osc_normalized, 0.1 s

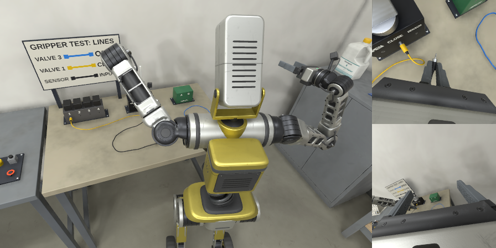R 298 -298 451, 88 47 -7, 45 -86 -23, 110. L 462 278 71, 41 -21 -89, -46 -89 0, 12. Base. Camera -490 242 860, 72 -12 -68, -10 -99 7

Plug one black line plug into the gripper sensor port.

[0.000, 0.000, 0.000, 0.000, 0.000, 0.000, -1.00, 0.005, -0.002, 0.000, 0.001, 0.006, 0.045, 1.00, 0.000, 0.000, 0.000]
